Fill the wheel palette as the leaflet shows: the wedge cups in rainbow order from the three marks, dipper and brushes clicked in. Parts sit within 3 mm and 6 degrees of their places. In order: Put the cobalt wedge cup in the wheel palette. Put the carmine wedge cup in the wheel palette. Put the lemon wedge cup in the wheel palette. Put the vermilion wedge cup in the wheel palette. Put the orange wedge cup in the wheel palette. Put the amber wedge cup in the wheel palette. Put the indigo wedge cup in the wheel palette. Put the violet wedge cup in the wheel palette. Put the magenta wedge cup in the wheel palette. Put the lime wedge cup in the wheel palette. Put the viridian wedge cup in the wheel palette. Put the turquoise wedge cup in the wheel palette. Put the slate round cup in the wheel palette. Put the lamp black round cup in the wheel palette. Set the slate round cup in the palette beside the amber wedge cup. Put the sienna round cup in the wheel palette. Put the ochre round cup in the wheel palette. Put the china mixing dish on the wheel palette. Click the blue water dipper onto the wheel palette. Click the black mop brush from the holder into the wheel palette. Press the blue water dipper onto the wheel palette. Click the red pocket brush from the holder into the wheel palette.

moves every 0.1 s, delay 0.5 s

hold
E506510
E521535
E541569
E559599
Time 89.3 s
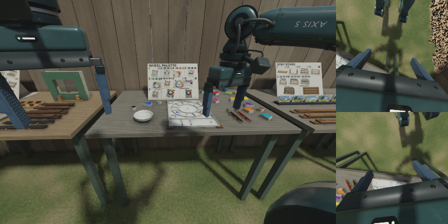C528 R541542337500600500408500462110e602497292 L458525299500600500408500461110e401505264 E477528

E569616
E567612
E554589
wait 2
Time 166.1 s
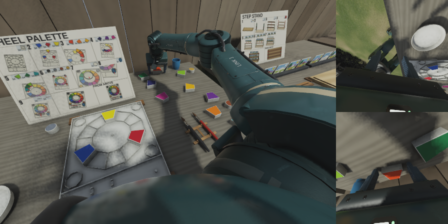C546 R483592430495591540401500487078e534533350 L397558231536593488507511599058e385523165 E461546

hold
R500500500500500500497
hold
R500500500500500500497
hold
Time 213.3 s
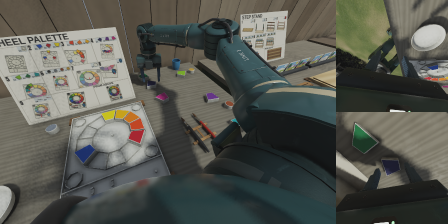C546 R478588396500600500600500506066e537526350 L397558231536593488507511599058e385523164 E461546

R500500500
hold
R500500500500500500497
hold
R500500500500500500497
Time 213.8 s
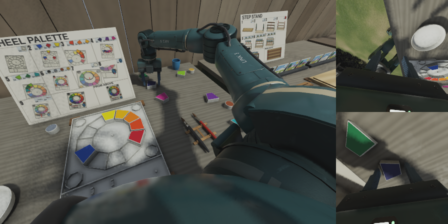C546 R478593396500600500600500506066e536529350 L397558231536593488507511599058e385523164 E461546

hold
R500500500500500500497
hold
R500500500500500500497
hold
R500500500500500500497
hold
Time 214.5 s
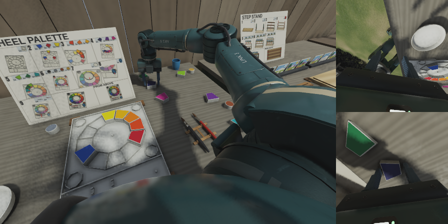C546 R478593396500600500600500506060e536529350 L397558231536593488507511599058e385523164 E461546

R500500500500500500497
hold
R500500500500500500497
hold
R500500500500500500497
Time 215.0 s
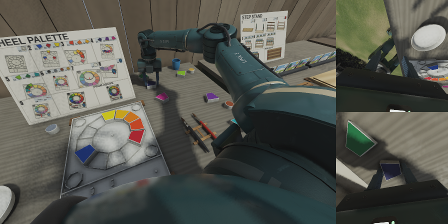C546 R478593396500600500600500506051e536529350 L397558231536593488507511599058e385523164 E461546

hold
hold
R500500500500500500497
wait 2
R500492500
R499484499
R499473495
R500469489
R500474474e517482497
R500483461500499500500
R501490456500494500500
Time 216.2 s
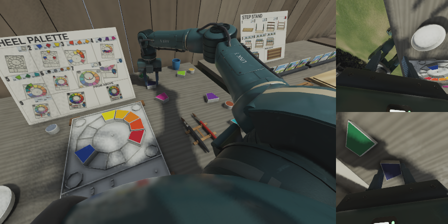C546 R478592396500600500600500506046e536528350 L397558231536593488507511599058e385523164 E461546

R501493457500489500500
R501495458499485500500
R499495458499483500500
R495495459499481500500
R491496460500481500500
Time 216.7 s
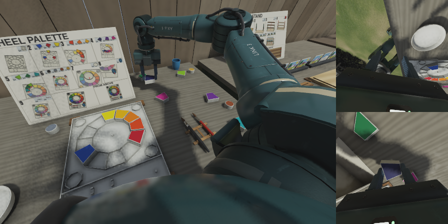C546 R478579386500600500600500506046e543521349 L397558231536593488507511599058e385523164 E461546

R487498461500481500500
R485499462499482500500e487493499
R483499461499482499500
R482498462500482500500
R483498463500482500500
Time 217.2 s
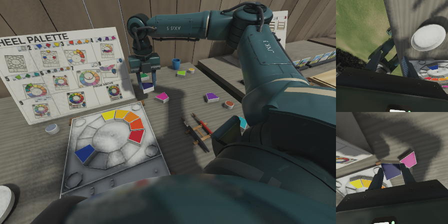C546 R478576364500600500595500532046e551518348 L397558231536593488507511599058e385523164 E461546

R484499463499481500500
R484500463499481500500
R484501464500482500500
R484501463500482500500
R484499463500482500500
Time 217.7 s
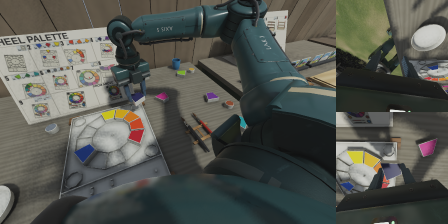C546 R470575344500600500579500562046e545515347 L398558231536593488507511599058e385523165 E461546

R485499463499481500500e474494494
R484499464499481500500
R484500464500482501500
R483501463500483501500
R482502462500486500500
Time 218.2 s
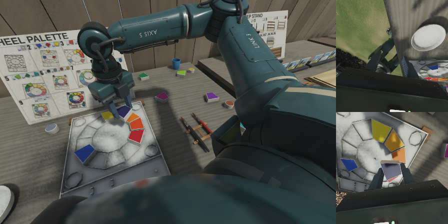C546 R461575325500600500553499585046e533513346 L397558231536593488507511599058e385523165 E461546

R482505464500489500500
R487514474
R493522486
R498523495499500500500
R500518499
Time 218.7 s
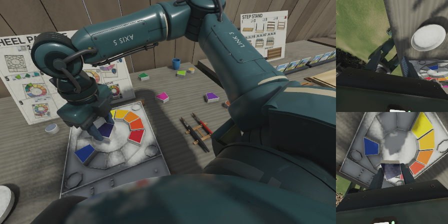C546 R453575305500600500522500597046e517512342 L397558231536593488507511599058e385523164 E461546

R500511500
hold
hold
hold
R499501500
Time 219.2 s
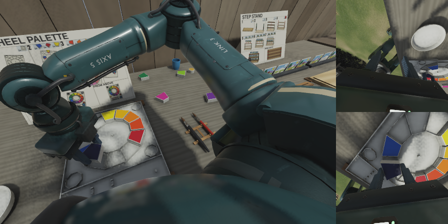C546 R447583294500600500513500599046e506515338 L397558231536593488507511599058e385523164 E461546

R498503499
R499505499
R500506500
R501506500
R500506500
R500506500
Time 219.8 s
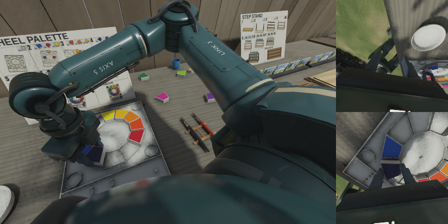C546 R447586294500600500513500599046e505516339 L397558231536593488507511599058e385523164 E461546

R500505500
R500505500
R500504500
R500504500
R500503500
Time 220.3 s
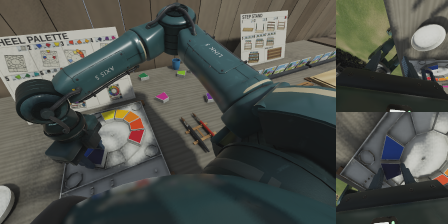C546 R447589293500600500513500599046e505518339 L397558231536593488507511599058e385523164 E461546

R500502500
hold
hold
R500501500500500500511
hold
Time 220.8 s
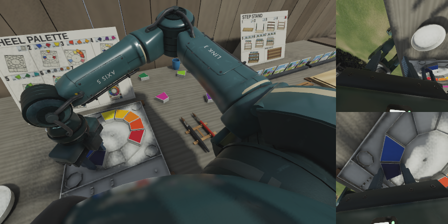C546 R447591294500600500513500599046e504519339 L397558231536593488507511599058e385523164 E461546

hold
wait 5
R500499500e500495499
R500496500
R500492500
R500490500
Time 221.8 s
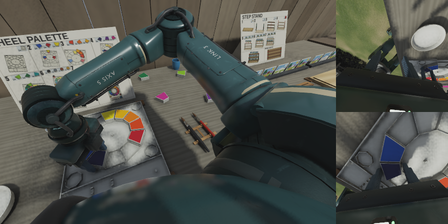C546 R447592294500600500513500599057e504520339 L397558231536593488507511599058e385523164 E461546

R500487500
R500485500
R500487500
R500493500
hold
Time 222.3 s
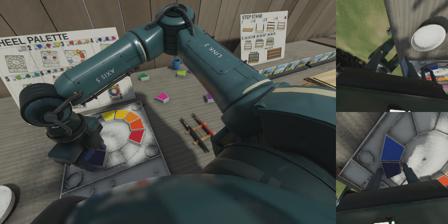C546 R447590293500600500513500599057e504518338 L397558231536593488507511599058e385523164 E461546

hold
R506499506500500500509
R512497514
R519496522500499500500
R524496527500497500500
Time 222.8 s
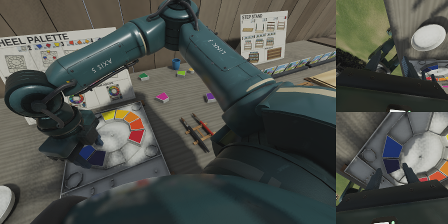C546 R447585293500600500513500599057e505515338 L397558231536593488507511599058e385523164 E461546

R530494532500496500500
R533493535500495500500
R534492537500495500500
R534492538500495499500
R535492537500495499500e550502503
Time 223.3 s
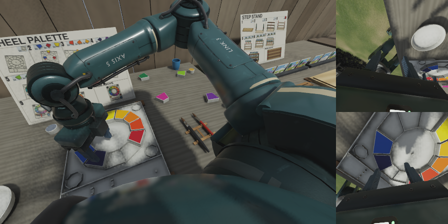C546 R454583302500600500511500599066e516515343 L397558231536593488507511599058e385523164 E461546

R536492536500495500500
R538493535501496500500
R538496534501496499500
R539498534500495499500
R539498534500495499500
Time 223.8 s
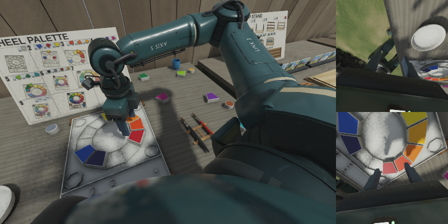C546 R470579319500600500503500600066e537517348 L397558231536593488507511599058e385523164 E461546

R540498532500495500500
R541498530500495500500
R543500528501496499500
R544502527501496499500
R545504524500495500500
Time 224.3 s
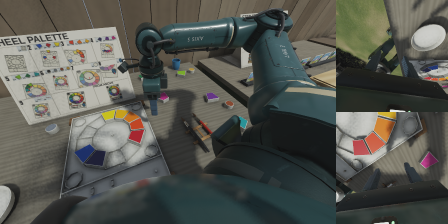C546 R490577337500600500494500600066e563521346 L397558231536593488507511599058e385523164 E461546

R546506522500495500500
R546507521500495499500
R546507521500495499500
R545506520500496500500
R544506518500496500500
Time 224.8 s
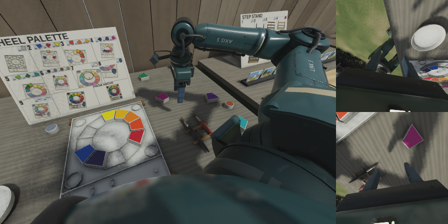C546 R515577354500600500485500599066e588531335 L397558231536593488507511599058e385523164 E461546

R539506515
R533507513e511511485
R525505510
R518503508
R510501504
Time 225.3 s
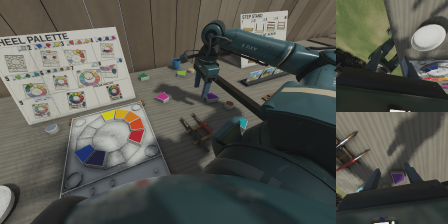C546 R537580363499600499477500597066e599537325 L397558231536593488507511599058e385523164 E461546

hold
R500500500
hold
hold
R500504500
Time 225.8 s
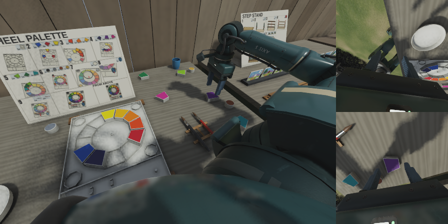C546 R551581369500600500476500597066e604540318 L397557231536593488507511599058e385523165 E461546

R500508500
R499512500
R499514500
R500515500
R501514500
R500511500
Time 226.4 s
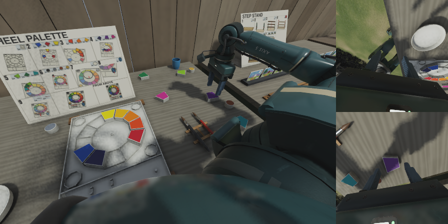C546 R551583369500600500476500597066e605540318 L397557231536593488507511599058e385523165 E461546

R500509500
hold
hold
hold
R500500500500500500497
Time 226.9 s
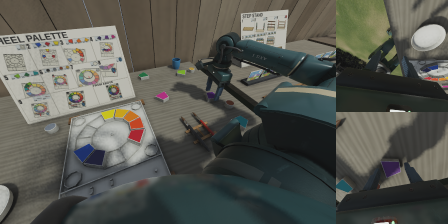C546 R551590369500600500476500597066e605540317 L397557231536593488507511599058e385523165 E461546

hold
R500500500500500500497
R500500500500500500497
hold
R500500500500500500497
hold
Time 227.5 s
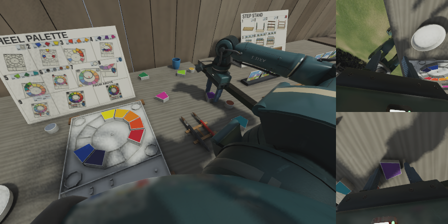C546 R551591369500600500476500597063e605540317 L397557231536593488507511599058e385523165 E461546

R500500500500500500497
hold
R500500500500500500497
hold
R500500500500500500497
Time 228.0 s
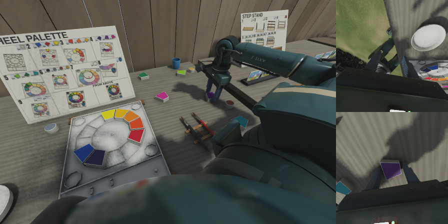C546 R551591369500600500476500597057e605540317 L397557231536593488507511599058e385523165 E461546

hold
R500500500500500500497
hold
R500500500500500500497
hold
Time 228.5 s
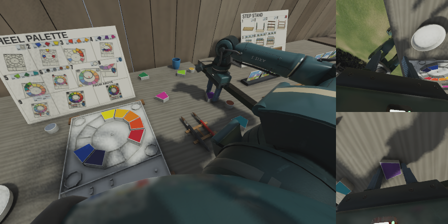C546 R551591369500600500476500597048e605540317 L397557231536593488507511599058e385523165 E461546

hold
R500500500501500500497
hold
R500500500500500500500
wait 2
R500492500
R499483500
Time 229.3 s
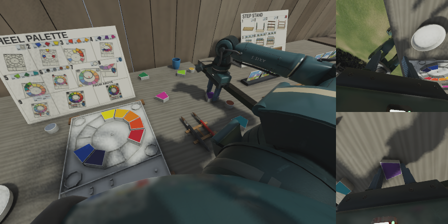C546 R551591369500600500476500597046e605540317 L397557231536593488507511599058e385523165 E461546

R495473499
R490470496
R477477488500499500500
R464487481500498500500
R457493478
